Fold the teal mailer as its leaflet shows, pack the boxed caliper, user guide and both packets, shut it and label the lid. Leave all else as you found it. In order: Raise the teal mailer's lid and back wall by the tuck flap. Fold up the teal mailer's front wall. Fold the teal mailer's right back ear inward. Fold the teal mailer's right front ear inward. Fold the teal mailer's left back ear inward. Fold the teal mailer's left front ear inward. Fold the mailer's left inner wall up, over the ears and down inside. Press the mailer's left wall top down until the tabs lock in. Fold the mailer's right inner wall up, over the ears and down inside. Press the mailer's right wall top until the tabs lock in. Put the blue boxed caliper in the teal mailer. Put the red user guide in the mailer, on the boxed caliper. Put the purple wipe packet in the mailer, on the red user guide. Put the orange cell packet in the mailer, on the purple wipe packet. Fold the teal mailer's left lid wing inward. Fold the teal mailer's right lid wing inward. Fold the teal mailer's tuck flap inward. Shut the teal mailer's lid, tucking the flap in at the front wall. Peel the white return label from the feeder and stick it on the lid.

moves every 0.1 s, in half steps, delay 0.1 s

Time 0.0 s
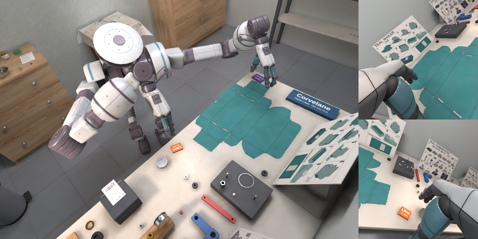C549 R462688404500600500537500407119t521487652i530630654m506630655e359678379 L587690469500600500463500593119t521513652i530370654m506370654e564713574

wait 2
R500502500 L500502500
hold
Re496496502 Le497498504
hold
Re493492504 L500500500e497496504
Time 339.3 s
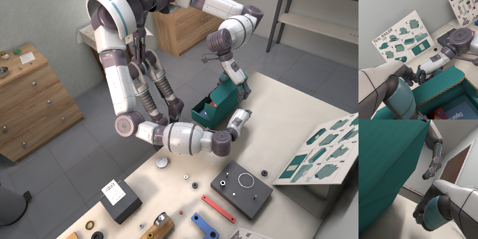C549 R556713421540573555555433549000t517556650i528562654m506564654e418694410 L541682437493599508427489568101t521503653i530382655m506382654e584650548

R478492468e487486484 L494496506t500497500
R456484435e471476472 L488488511
R439478424496500500500t507514495i500489495m501494497 L487476509
R432480432494498501500t505503500i501497499m500499499 L488468507t500501500
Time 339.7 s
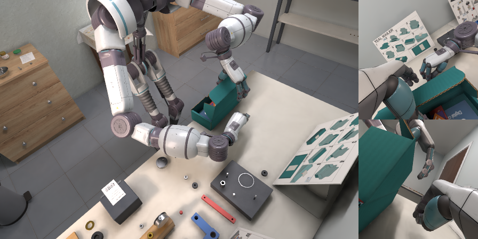C549 R550711411540574555555433550000t517556650i528562654m506564654e415691407 L540680439493599507427490568098t522500653i530382655m506382654e584650548

R425476440490498503500t504491502i501508500m500506500 L491458505
R418474444484500504500t504493502i501504500m500503500 L496452505t500502500e509470486
R413476444481500503500t504489503i500506501m500505501e423460466 L497448504t500501500e515452490
R411476441483498502500t502494501m500502500e425456470 L500446504e520434494
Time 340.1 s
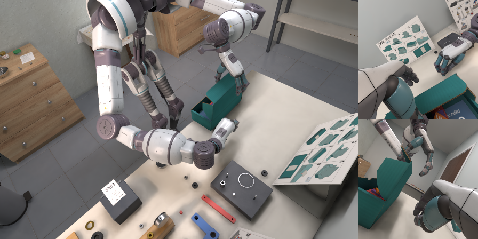C549 R534706398539579547556439556000t520550652i530568654m506568654e402685401 L539671439493599507427490568099t521502653i530382655m506382655e585646546

R410476446484498504500t500493501i500506500m500505500 L500450504e520426496
R408476456482498505500t500499500i500501500m500501500 L497454504e519428497
R410480480478498505500t500497500i500503500m500503500 L497470504e510454497
R412486509475498504500t500499500i500501500m500501500 L499486503
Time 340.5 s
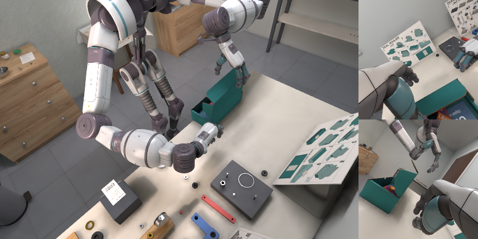C549 R514701387537586536557449564007t521544653i530572655m506572655e385676396 L538660440493599507427490568100t521502653i530382655m506382655e589631545

R413492537471498504500t500495500i500505500m500505500 L500498500
R417494556469498505500t500499500i500501500m500501500
R416494563469500505500t500496500i500504500m500504500
R414496564471500504500t500499500i500501500m500501500e392404506
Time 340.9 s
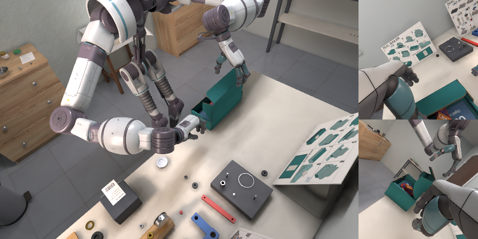C549 R495700395533593515558467574013t521541653i530575655m506575654e362664396 L538660440493599508427489568100t521502653i530382655m506382655e590629545

R417500570471498504500t500496500i500504500m500504500e403390505
R424504575473498505500t501499500i500501500m500501500e418386503
R442514586477498503500t501496500i500504500m500504500e440402503
R460526594481498503500t500499500i500501500m500501500
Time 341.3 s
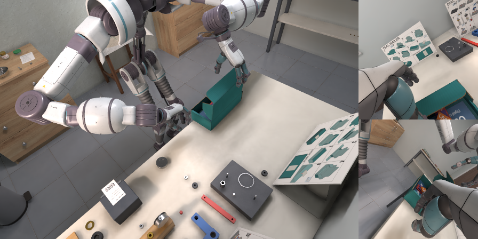C549 R478700410530595494559486579019t521538653i530578655m506578654e341642397 L538660440493599508427489568100t521502653i530382655m506382655e590629545

R477532596483498502500t500496500i500504500m500504500
R487532593486498503500t500499500i500501500m500501500
R508526587488498502500t500496500i500504500m500504500
R534522577492500502500t500493500i500507500m500506500 L500500500
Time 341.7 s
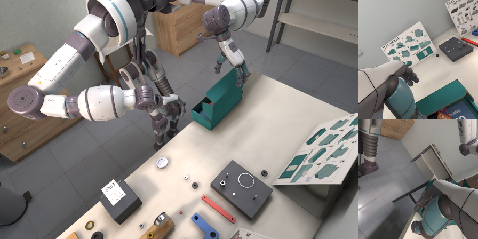C549 R474707429528594482558498581026t521535653i530581655m506581654e336636398 L538660440493599508427489568100t521502653i530382655m506382655e590629545

R558520571t500490500i500510500m500509500
R572518570t500489500i500510500m500511500
R573518577t500489500i500510500m500511500
R567518582t500489500i500511500m500511500
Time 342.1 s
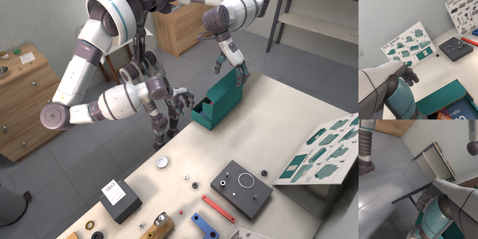C549 R486711445527594480559500581049t521524653i530593655m506593654e349664403 L538660440493599508427489568100t521502653i530382655m506382655e590629545

R560518579t500489500i500511500m500510500
R557514572t500489500i500511500m500510500
R553512556t500489500i500510500m500511500
R549512540t500490500i500509500m500510500e563554532
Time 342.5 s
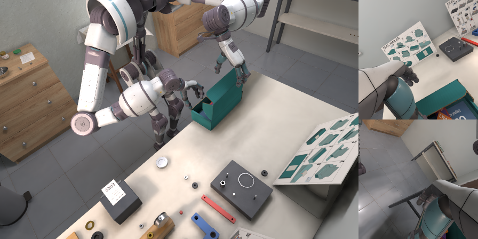C549 R499715461527594480559500581076t521510653i530607655m505606655e368686411 L538660440493599508427489568100t521502653i530382655m506382655e590629545

R548510526
R548508517
R532504508
R511502503
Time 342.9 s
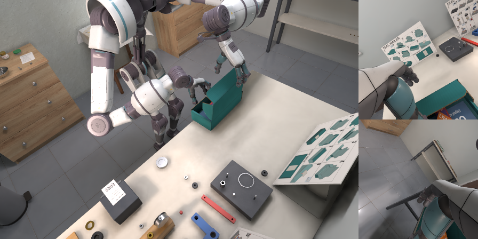C549 R509717466527594480559500581092t521502653i530614655m505614654e381696416 L538660440493599508427489568100t521502653i530382655m506382655e590629545

R500500500
hold
hold
hold
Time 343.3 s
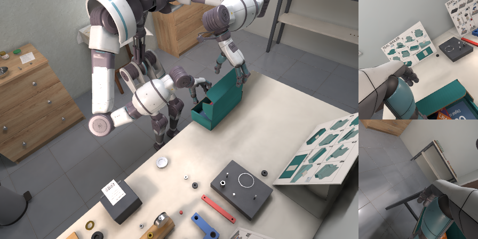C549 R510717467527594480559500581092t521501653i530614655m505615654e382697417 L538660440493599508427489568100t521502653i530382655m506382655e590629545

R510500493 L502500499
R517498486 L505500497
R524498481 L510498490
R525500480 L516498483
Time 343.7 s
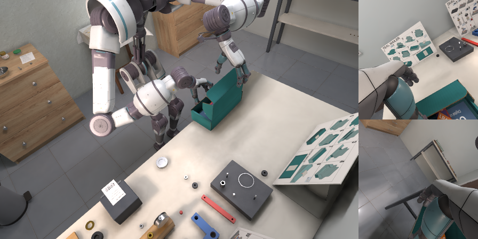C549 R512717465527594480559500581092t522501653i530614655m505615654e384697416 L539660440493599508427489568100t521502653i530382655m506382655e590629545

R527502474 L522498477
R526502472 L527498474
R527504470 L529498473
R527504470 L528500471
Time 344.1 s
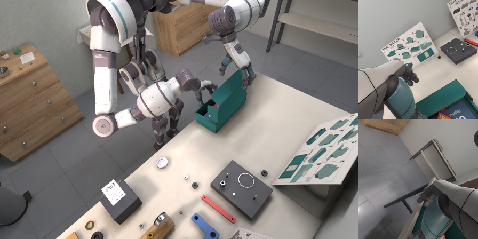C549 R518717459527594480559500581092t522501653i530614655m506615654e388696414 L544659435492599508427489567100t521502653i530382655m506382655e590629544

R529502469 L528500471
R528502471 L527500474e501492493
R528500471 L528498476
R523498476 L527496479
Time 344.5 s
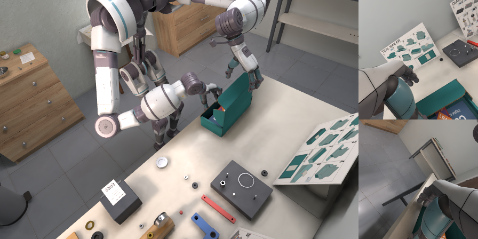C549 R524718453527594480558500581092t521501653i530614655m506615654e392695412 L550659429493599508427489568100t521502653i530382655m506382655e589628542

R508498494 L516496487
R491500509 L505500497
R481500519
R481498519
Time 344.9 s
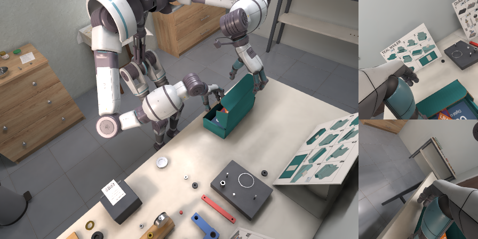C549 R525717452527594480559500581092t521501653i530614655m506615654e394695411 L553659427492599508427489568100t521502653i530382655m506382655e589627541

R489498513
hold
hold
Ri500501500
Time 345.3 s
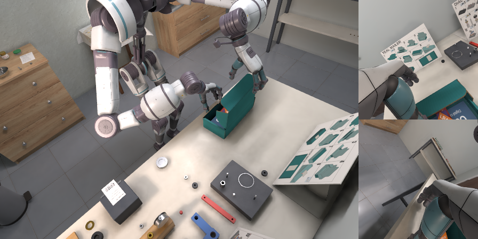C549 R523717454527594480559500581092t521501653i530614655m506615654e392695412 L552659427493599508427489568100t521502653i530382655m506382655e589627541

Rt500494500i500508498m500503500
Rt498479496i500524491m500516495
Rt499467488i499530486m500531487
Rt503466481i500534480m500532484
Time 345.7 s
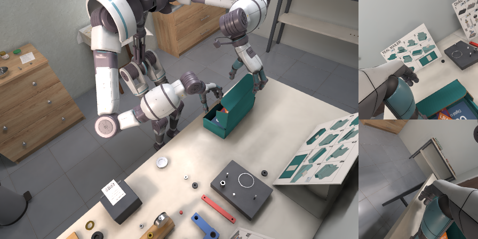C549 R523717454527594480559500581119t520487651i530631649m505625652e392695412 L552659427493599508427489568100t521502653i530382655m506382655e589627541

Rt501475482i500522485m500527484
Rt500487488i500513490m500516488
hold
Rt500498496
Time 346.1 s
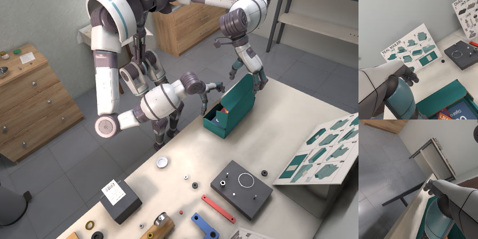C549 R523717454527594480559500581119t521457632i530659631m505658632e392695412 L553659427493599508427489568100t521502653i530382655m506382655e589627541

hold
R495498496t500502501i500498502m500499502
R468484474507506501500t501505504i500494505m500495505e458486493 L500504500
R439468453514512501500t501506507i500493507m500494507 L498508501
R430464442519516501500t500508509i500492508m500492508 L494508501
